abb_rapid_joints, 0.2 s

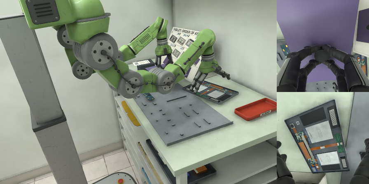R joints -6 31 29 57 123 142 -39, 651 -142 54, 13 -2 -99, -97 18 -13, 126, tips 18 -98 129, 18 99 131, -18 99 131, -18 -98 132. L joints -8 6 77 36 112 161 -79, 555 116 104, 2 -6 -100, 96 -29 3, 4, tips 21 6 144, 18 -14 143, -18 -7 146, -18 3 146. Torso joints 645. Base. Camera -83 -822 540, 38 81 -45, 87 -48 -12
T_ROB_R: MoveAbsJ [-6.5,31.4,28.7,57.4,122.6,141.9,-39.4], vmax, fine, tool0;
T_ROB_R: g_MoveTo 126.1;
T_ROB_R: Set_thumb [18.2,-98.4,129.4];
T_ROB_R: Set_index [18.4,99.1,131.0];
T_ROB_R: Set_middle [-18.4,99.2,130.9];
T_ROB_R: Set_ring [-18.4,-97.7,131.5];
T_ROB_L: MoveAbsJ [-8.2,5.7,77.5,35.8,112.2,160.7,-78.5], vmax, fine, tool0;
T_ROB_L: g_MoveTo 3.8;
T_ROB_L: Set_thumb [21.1,5.9,143.8];
T_ROB_L: Set_index [18.4,-13.9,143.4];
T_ROB_L: Set_middle [-18.4,-7.1,145.6];
T_ROB_L: Set_ring [-18.4,3.1,145.7];
Set_torso [645.4];
Set_base [0.0,0.0,0.0];

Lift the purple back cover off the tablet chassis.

T_ROB_R: MoveAbsJ [-2.2,28.0,31.7,58.9,121.2,144.1,-42.8], vmax, fine, tool0;
T_ROB_R: Set_thumb [18.2,-98.3,129.5];
T_ROB_R: Set_index [18.4,98.7,131.0];
T_ROB_R: Set_middle [-18.4,98.6,130.8];
T_ROB_R: Set_ring [-18.4,-98.5,130.6];
T_ROB_L: MoveAbsJ [-12.3,8.8,73.7,36.7,113.1,159.9,-76.1], vmax, fine, tool0;
T_ROB_L: g_MoveTo 0.0;
T_ROB_L: Set_thumb [18.1,-11.9,133.8];
T_ROB_L: Set_index [18.4,8.3,132.4];
T_ROB_L: Set_middle [-18.4,27.7,123.6];
T_ROB_L: Set_ring [-18.4,-29.5,123.5];
Set_base [1.2,11.4,2.2];
